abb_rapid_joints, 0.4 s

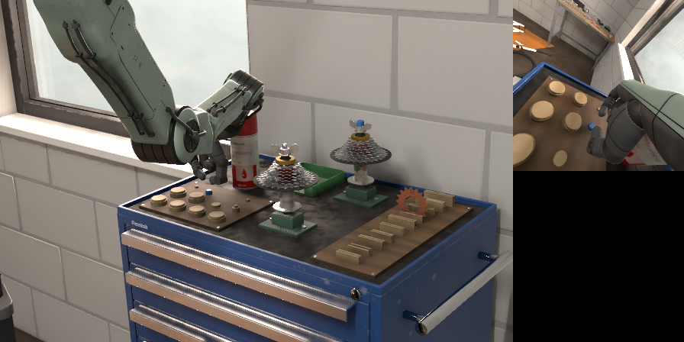R joints -41 32 63 32 -76 -61, 485 507 25, 0 0 -100, -17 99 0, 13, tips 22 34 129, 23 79 130, 8 53 90, -13 48 80. Torso joints 841. Base. Camera -190 -1109 656, 42 85 -33, 89 -46 -5
MoveAbsJ [-41.2,32.1,63.1,31.9,-76.2,-61.1], vmax, fine, tool0;
g_MoveTo 12.8;
Set_thumb [22.4,33.8,128.6];
Set_index [23.3,78.8,130.4];
Set_middle [8.3,52.6,89.7];
Set_ring [-13.4,47.9,79.8];
Set_torso [840.7];
Set_base [0.0,0.0,0.0];

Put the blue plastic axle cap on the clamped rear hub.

MoveAbsJ [-41.1,32.3,61.5,32.1,-75.1,-62.0], vmax, fine, tool0;
g_MoveTo 12.9;
Set_thumb [22.5,33.9,129.3];
Set_index [23.5,79.4,130.8];
Set_middle [8.4,52.6,89.3];
